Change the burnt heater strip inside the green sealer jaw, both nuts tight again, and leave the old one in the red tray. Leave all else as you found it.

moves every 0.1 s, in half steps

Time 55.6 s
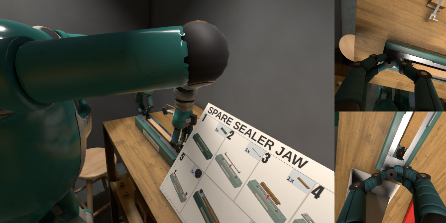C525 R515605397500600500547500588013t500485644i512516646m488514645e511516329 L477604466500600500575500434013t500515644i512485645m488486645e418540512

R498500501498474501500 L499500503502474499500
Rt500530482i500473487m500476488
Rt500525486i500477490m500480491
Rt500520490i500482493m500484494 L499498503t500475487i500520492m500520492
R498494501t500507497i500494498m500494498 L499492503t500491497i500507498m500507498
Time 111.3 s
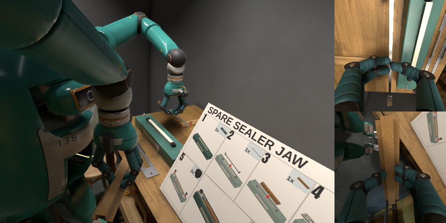C525 R475588339500600500599500487013t500485645i512514645m488514645e458491277 L509597447501600500413500450000t500508629i512492630m488492630e467513503

L508500489500502500500 B499500507
L510500488500504500500 B499500508
L509500487500504500500 B500500510
L512500483500504500500e522512494 B500500511
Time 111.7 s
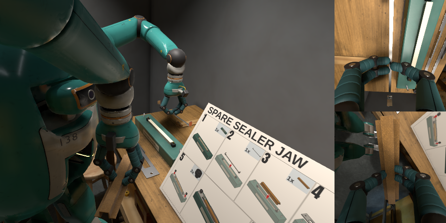C525 R476588341500600500600500490013t500485645i512514645m488514645e460491279 L509597447501600500413500450000t500508629i512492630m488492630e466516504

L515500481500506500500e522516491 B499501512
L515500480500506500500 B499501513
L515498480499506498500 B499500515
L515502477500506500500i500503499 B499500516
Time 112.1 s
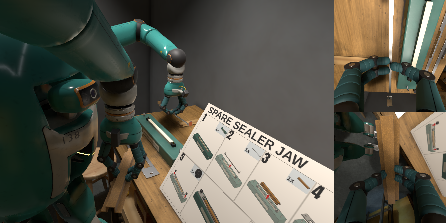C525 R477588345500600500600500495013t500485645i512514645m488514645e464491281 L509598447501600500413500450000t500508629i512492630m488492630e466520505

L519500475500506500500 B499500517
L519500475500508500500 B500500518
L520500472500508500500 B500500519
L521500470500508500500 B499501520
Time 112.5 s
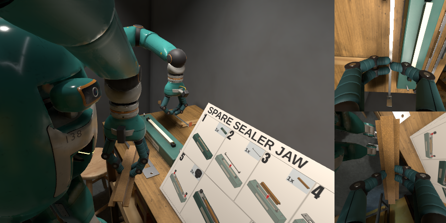C525 R479588348500600500600500500013t500485645i512514645m488514645e469491284 L509598446500600500413500450000t500508629i512492630m488493630e465526505

L521500470500508500500 B499501520
L521500470500508500500 B499500521
L524500468500508500500 B499500522
L524500466500510500500 B499500523
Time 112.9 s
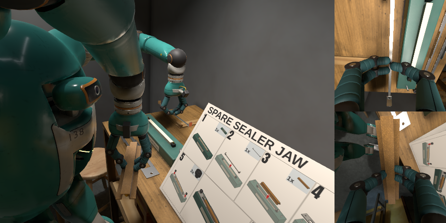C525 R480588353500600500600500507013t500485645i512514645m488514645e474491288 L509597446500600500413500450000t500508629i512492630m488493630e463532505

L524500466502510499500 B499501523
L524500468502510499500 B499501524
L526500467500508500500 B498501524
L525500464499508498500 B498500524
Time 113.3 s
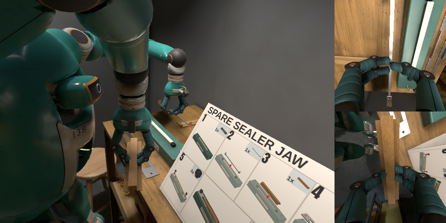C525 R481588359500600500599500514013t500485645i512514645m488514645e480491294 L509598447500600500413500450000t500508629i512492630m488493630e462536504

L525500464499510498500 B499500524
L525498464500510500500 B499500525
L527500464500510500500 B499500525
L525500465500510500500 B499501525
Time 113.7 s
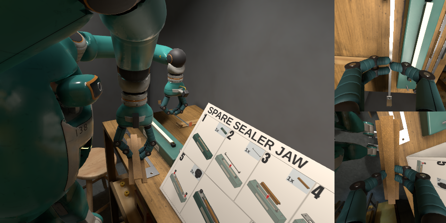C525 R482588364500600500598500521013t500485645i512514645m488514645e485491299 L509597447501600500413501450000t500508629i512492630m488493630e459540503

L525500465500510500500 B499501525
L525500465500510500500 B499500525
L525500465500510500500t500498500i500503498 B499500524
L525500464500510500500 B499501523
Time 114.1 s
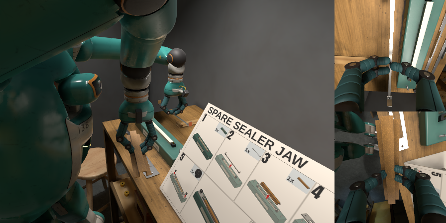C525 R482588369500600500596500528013t500485645i512514645m488514645e490491305 L509597447500600500413500450000t500508629i512492630m488493630e457542501

L524500466500510500500 B499501523
L523500469499508498500 B499500523
L523500469499508498500 B498500523
L524500466500508500500 B498500522
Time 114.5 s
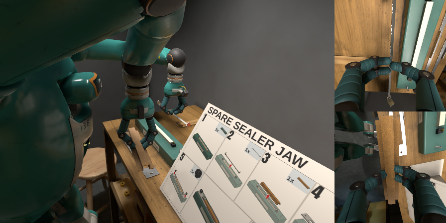C525 R482588375500600500594500535013t500485645i512514645m488514645e495491311 L509597447501600500413500450000t500508630i512493629m488494630e454543499

L523500469500508500500t500497498i500502499 B499500521
L522500472500508500500 B500501520
L520500472500508500500 B499501519
L519500475500508500500 B499500518
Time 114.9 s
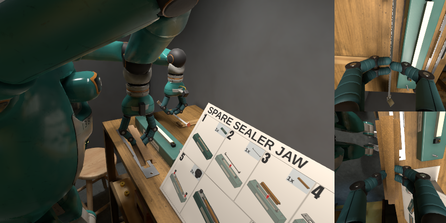C525 R481588380500600500591500541013t500485645i512514645m488514645e498491317 L509598447500600500413500450000t500508630i512493629m488494630e453544496

L517498476500508500500 B499500517
L516498474500506500500 B499500516
L516502479500504500500 B499500515
L515500481499506498500 B500500514
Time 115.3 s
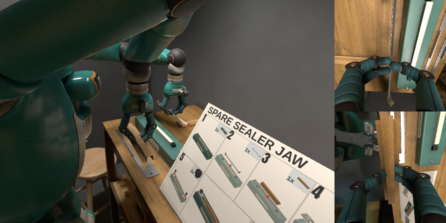C525 R481588383500600500589500545013t500485645i512514645m488514645e500491321 L509597447500600500413500450000t500508630i512493629m488494630e451544494

L514498482501506497500 B500501513
L512500483502504499500 B499501512
L509502487500504500500 B499500510
L507500488 B500500509
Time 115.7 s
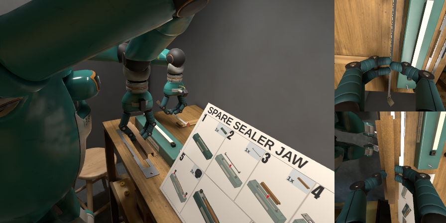C525 R480588386500600500588500548013t500485645i512514645m488514645e502491325 L509597447501600500413501450000t500508630i512493629m488494630e449544493

L508500489500502500500 B500500508
L507500492500502500500t500496497m500500501 B500500506
L505500493500502500500 B500500504
L504498494500502500500 B500500503
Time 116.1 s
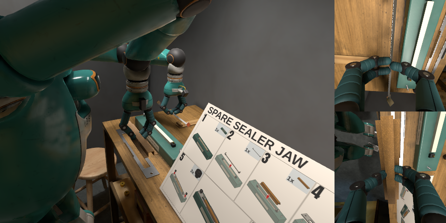C525 R480588387500600500587500549013t500485645i512514645m488514645e503491327 L509597447501600500414501450000t500508630i512493629m488494630e449544492

hold
hold
hold
L491496491
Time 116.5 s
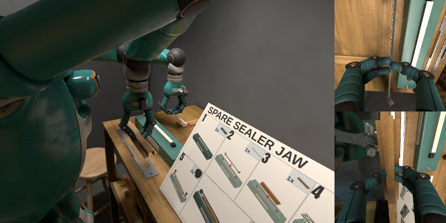C525 R480588387500600500587500550013t500485645i512514645m488514645e503491327 L509597447501600500413501450000t500508630i512493629m488493630e449544492

L482496477500502500500
L466502459500504500500
L453508445500504500500
L453510445500504500500t500496496i500501500
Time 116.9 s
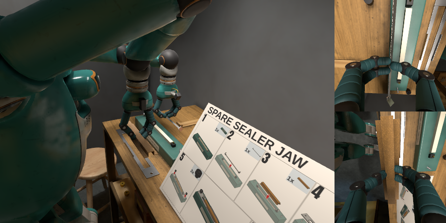C525 R480588387500600500587500550013t500485645i512514645m488514645e503491327 L502598439501600500412501452000t500508630i512493629m488493630e449546492

L462514454501504502500
L475522472
L488528488
L496524497498500501500
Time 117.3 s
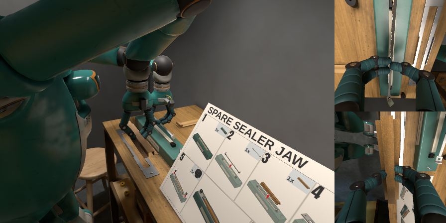C525 R480588387500600500587500550013t500485645i512514645m488514645e503491327 L496602432500600501412501453000t500508630i512493629m488493630e449549490

L500516500
hold
L500502500t500497498i500502500m500502499
hold
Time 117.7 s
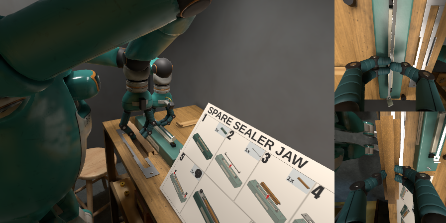C525 R480588387500600500587500550013t500485645i512514645m488514645e503491327 L496604432500600500411500454000t500507628i512494630m488494630e449550490

hold
Lt500498499i500502499m500502499
Lt500498499m500502499
Lt500497499i500502499m500503499
Li500502499
Lt500497499i500503499m500503499
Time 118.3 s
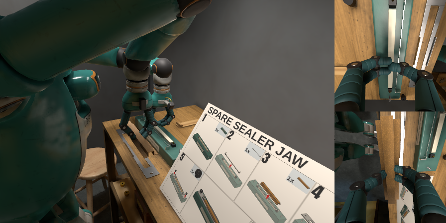C525 R480588387500600500587500550013t500485645i512514645m488514645e503491327 L496604432500600500411500454000t500504628i512495629m488496630e449550490

Lt500496498i500504498m500504498
hold
L494498505500490500500t500500499i500500499m500500499
L488496512500476500500t500506501i500494501m500494501
L477494522500460500500t500511502i500491501m500490501
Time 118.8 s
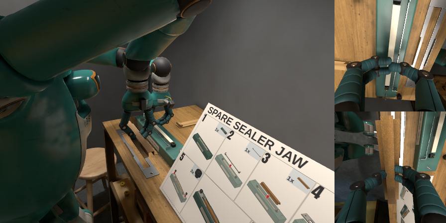C525 R480588387500600500587500550013t500485645i512514645m488514645e503491327 L495603434500600500418500443000t500506628i512493629m488494630e448550491

L469494528500444500500i500491501
L463494534500434500500i500494501
L462496536500432500500
L462498536500430500500
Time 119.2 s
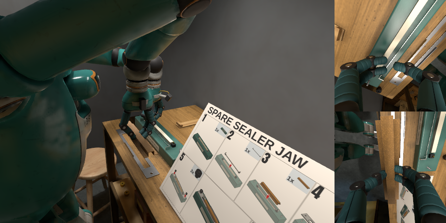C525 R480588387500600500587500550013t500485645i512514645m488514645e503491327 L487602442501600500454500411011t500515630i512486631m488486631e440550498

L464502535500430500500
L466506535500430500500
L467508536500430500500
L467508536500432500500
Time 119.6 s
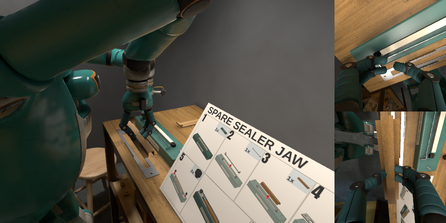C525 R480588387500600500587500550013t500485645i512514645m488514645e503491327 L479604450501600500505500400011t500515630i512486631m488486631e430551504

L467506534500438500500
L474504524500452500500
L485502514498470501500
L495500507501486502500
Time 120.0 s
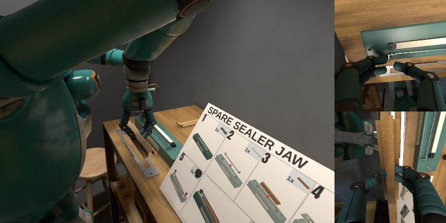C525 R480588387500600500587500550013t500485645i512514645m488514645e503491327 L474604454501600500536500407011t500515630i512486631m488486631e423551508

L497500504501494502500
hold
hold
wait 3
L501508497
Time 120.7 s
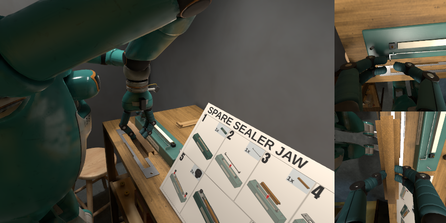C525 R480588387500600500587500550013t500485645i512514645m488514645e503491327 L474604454500600500537500407011t500515630i512486631m488486631e423551508

L501516497
L500522500
L501522502
L500520500
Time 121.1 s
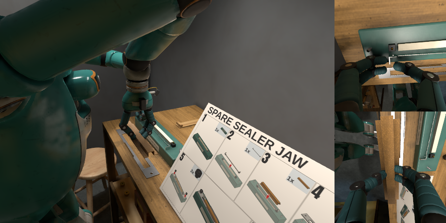C525 R480588387500600500587500550013t500485645i512514645m488514645e503491327 L474608454500600500537500407011t500515630i512486631m488486631e422553508

L500518500
L500516500
Rt500535477i500474487m500474487 L500512500
hold
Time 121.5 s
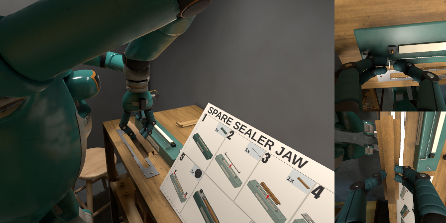C525 R480588387500600500587500550013t500485645i512514645m488514645e503491327 L474612454500600500537500407011t500515630i512486631m488486631e422555507

hold
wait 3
L505500502
L509500505
L509500505
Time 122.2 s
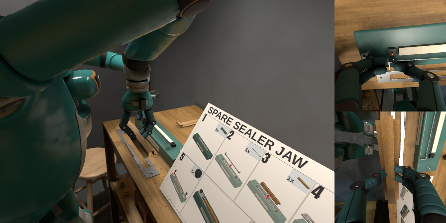C525 R480588387500600500587500550013t500485645i512514645m488514645e503491327 L475612455500600500537500407011t500515630i512486631m488486631e422555507

L506500504
L506500504
hold
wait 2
Lt500494500i500505500m500505500
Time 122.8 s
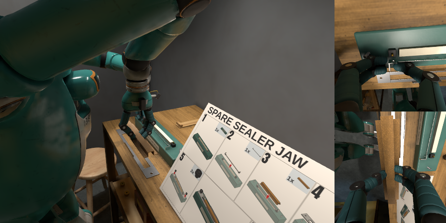C525 R480588387500600500587500550013t500485645i512514645m488514645e503491327 L476612455500600500537500407011t500515630i512486631m488486631e422555507

hold
Li500505500m500505500
L504500503t500496500i500505500m500505500
Lt500501500i500499500m500505500
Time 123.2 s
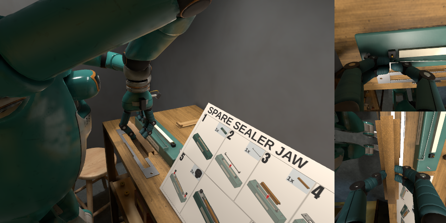C525 R480588387500600500587500550013t500485645i512514645m488514645e503491327 L476612455500600501537500407001t500509630i512491631m488491631e423555507

Lt500501499i500501500m500500499
Lt500495496i500504497m500503497
Lt500489492i500509495m500506495
Lt500486490i500511493m500510494
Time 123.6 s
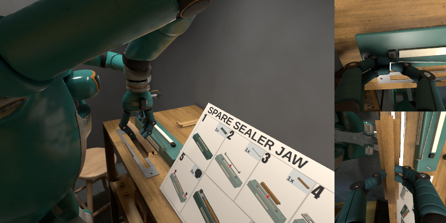C525 R480588387500600500587500550013t500485645i512514645m488514645e503491327 L476612455500600500537500407000t500508628i512492630m488493629e423555507

Lt500488492i500511493
Lt500488492i500511493m500511494
hold
hold
L500496500
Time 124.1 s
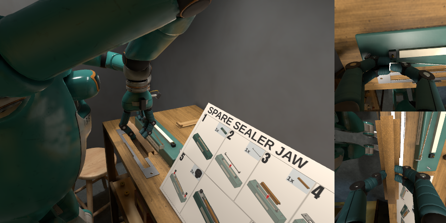C525 R480588387500600500587500550013t500485645i512514645m488514645e503491327 L476612455500600500537500407000t500507628i512493630m488493629e422555507

L500492500
L497480499t500489493i500510494m500510494
L497468499t500492495i500508496m500508496
L498460501500498500500
